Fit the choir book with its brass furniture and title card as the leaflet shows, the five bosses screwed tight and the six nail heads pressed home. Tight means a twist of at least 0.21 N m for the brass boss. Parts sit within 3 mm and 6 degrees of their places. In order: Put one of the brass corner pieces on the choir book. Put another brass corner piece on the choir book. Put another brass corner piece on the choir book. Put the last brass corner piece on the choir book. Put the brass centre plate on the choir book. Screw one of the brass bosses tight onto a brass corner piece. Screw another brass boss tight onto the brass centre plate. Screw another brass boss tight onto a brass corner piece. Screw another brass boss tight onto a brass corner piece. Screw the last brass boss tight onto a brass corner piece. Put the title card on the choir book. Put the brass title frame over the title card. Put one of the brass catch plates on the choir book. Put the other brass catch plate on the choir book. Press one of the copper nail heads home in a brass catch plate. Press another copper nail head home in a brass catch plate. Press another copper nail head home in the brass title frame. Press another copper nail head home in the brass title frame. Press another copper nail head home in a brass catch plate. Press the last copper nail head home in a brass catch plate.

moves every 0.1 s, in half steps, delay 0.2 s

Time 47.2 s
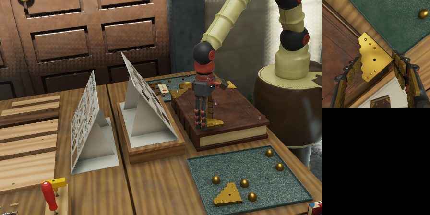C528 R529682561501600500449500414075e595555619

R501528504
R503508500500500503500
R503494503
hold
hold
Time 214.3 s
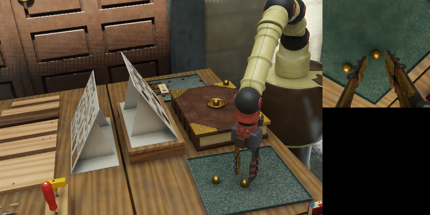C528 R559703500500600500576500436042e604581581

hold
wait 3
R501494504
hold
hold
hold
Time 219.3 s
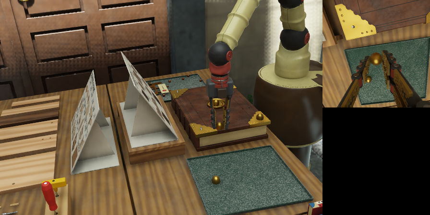C528 R541679554500600499599500515029e603551616

R471498598503464500500
R469498595501462502500
R469498595500462500500
R469498595501464502500
R469498595501464502500
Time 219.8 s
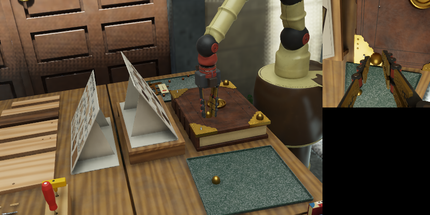C528 R533679578501600499589500546029e602547628

R470500596503464500500
R469500598503464500500
R467498596501464502500
R467496596500464500500
R469496595500464500500
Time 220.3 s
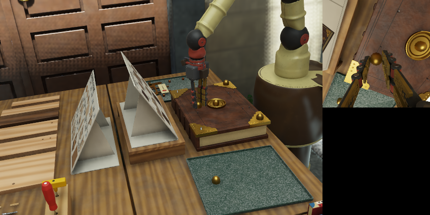C528 R526680599500600500572500569029e599545638

R469496595501464502500
R469496595501464502500
R469496595503464500500
R469496595503464500500
R470498596501464502500
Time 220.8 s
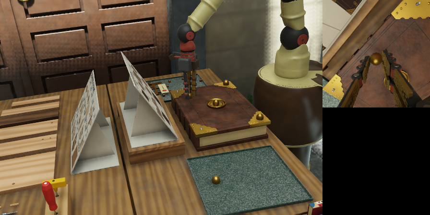C528 R517680626501600500544500590029e596545648

R473500597501464502500
R471500598501474502500
R469502595501484502500
R471508588500492500500
R475514574
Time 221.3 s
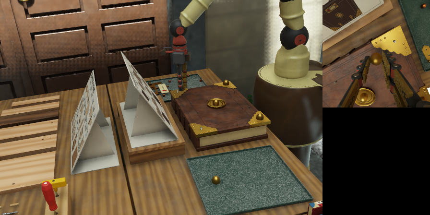C528 R510680648500600499523501597029e592546657

R487526547503500500500
R495534519
R504524502
hold
hold
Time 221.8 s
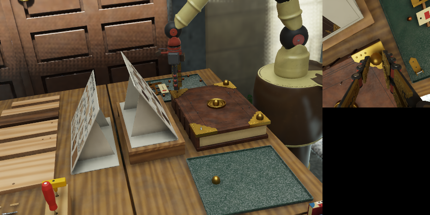C528 R506687659501600500521500598029e586550661

R503496500
hold
hold
hold
R503496495
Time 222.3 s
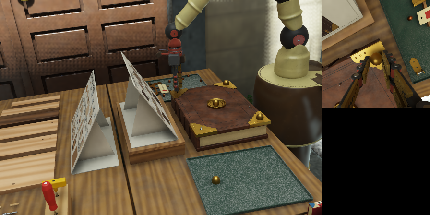C528 R506687659501600500521500598029e586550661

hold
hold
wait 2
R504498499
R504500499
hold
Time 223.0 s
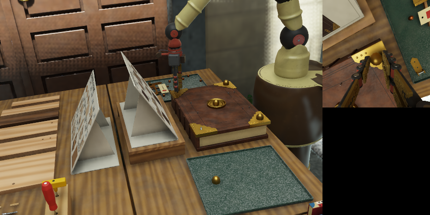C528 R506687658501600500521500598029e587550661

R502500499
R502502499
R502504499
R503504500
R503502500
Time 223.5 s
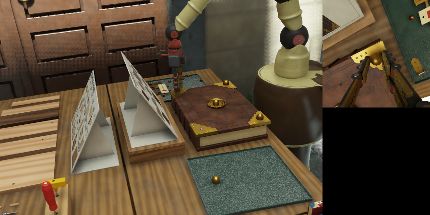C528 R506689658501600500521500598029e586551661

R503502497
hold
hold
R503500497498542501500
R503500497498586501500
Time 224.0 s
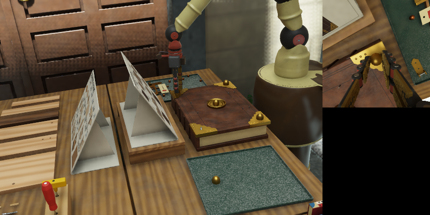C528 R506690658500600500521500598028e585551661

R503500497500610500500
R503498497500610500500
R503498497498610501500
R503498497498610501500
R503498497500612500500
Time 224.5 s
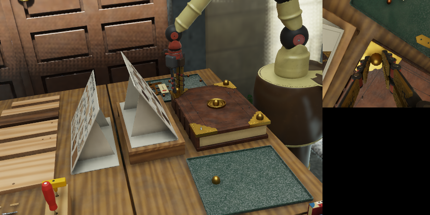C528 R506690658500600500582500557028e585551661

R503498497500612500500
R503498497498612501500
R503498497498610501500
R503498497500610500500
R503500497500610500500
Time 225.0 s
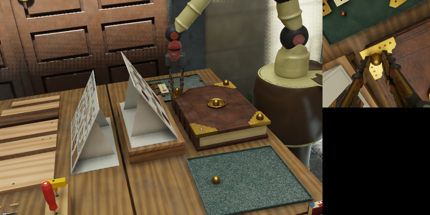C528 R506690658500600500589500455028e585551661

R503500497500612500500
R503500497500612500500
R503498497500610500500
R503498497500610500500
R503498497501612502500
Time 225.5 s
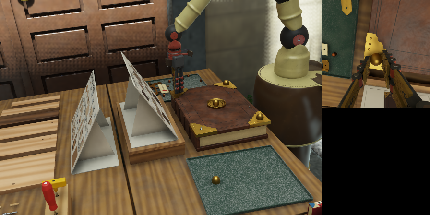C528 R506690658500600500514500401028e585551661

R503498497501612502500
R503498497500610500500
R504498499500610500500
R503498497500610500500
R503500497500610500500
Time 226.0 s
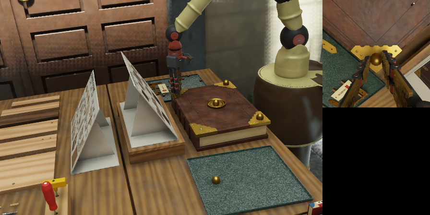C528 R506690658500600500427500432028e585551661

R503500497500610500500
R503500497500612500500
R503500497500612500500
R503500497500610500500
R503500497500610500500
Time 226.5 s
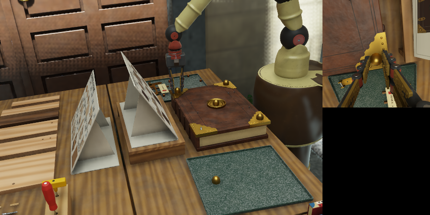C528 R506690658500600500401500513028e585551661

R503498497500610500500
R503500497500610500500
R503500497500602500500
R503500497500568500500
hold
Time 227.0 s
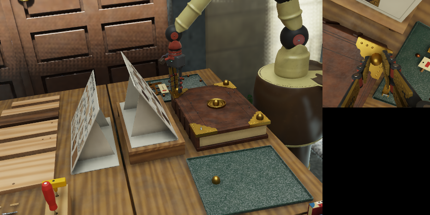C528 R506690658500600500454500589028e585551661

hold
hold
R503498497
R503498497500500500514
R503498497500500500510
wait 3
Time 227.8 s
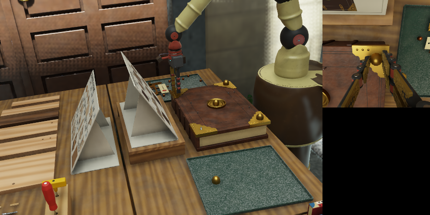C528 R506690658500600500473500596028e585551661

hold
R504496499500492500500
R504496499500456500500
R503496500500414500500
R503496500500390500500
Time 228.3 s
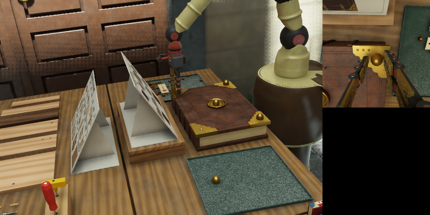C528 R507690658501600500469500595038e585551661

R503496500500386500500
R502496499498386501500
R502496499498386501500
R503496500500386500500
R503496500500386500500
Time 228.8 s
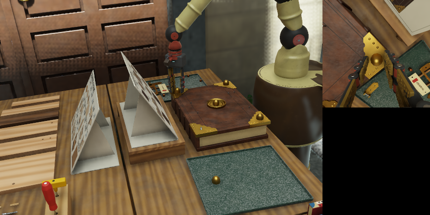C528 R506690658500600500402500520038e586551661

R503496500500386500500
R503496500500386500500
R503498500500384500500
R503498500500384500500
R503498500500386500500
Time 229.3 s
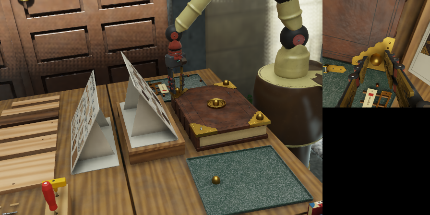C528 R506690658500600500424500435038e586551661

R502496499501386502500
R502496499501386502500
R503496500500386500500
R503496500500386500500
R503496500500386500500
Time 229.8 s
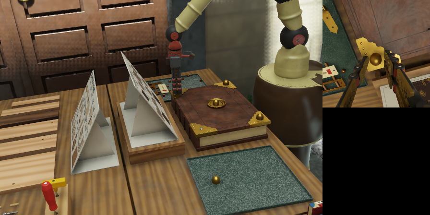C528 R506690658500600500525500403038e586551661

R503496500500386500500
R503496500500386500500
R502496499500386500500
R502496499500386500500
R503498500500386500500
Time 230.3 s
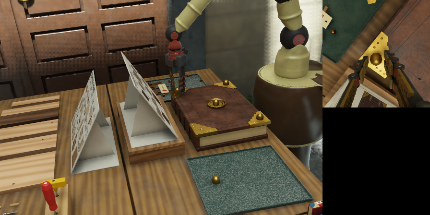C528 R506690658500600500595500469038e586551661

R503498500500386500500
R503496500498386501500
R502496499498392501500
R503496500501430502500
R504498499501472502500
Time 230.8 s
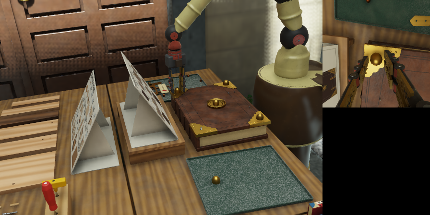C528 R506690658501600499578500562038e586551661

R503496497
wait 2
R503498500500500500480
hold
R503496500
hold
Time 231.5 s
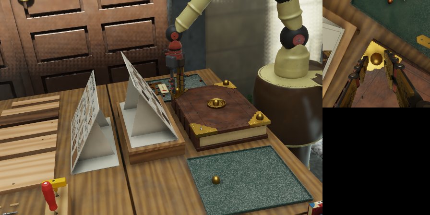C528 R506690658500600500570500572038e586551661

hold
hold
hold
hold
R503498500500524500500
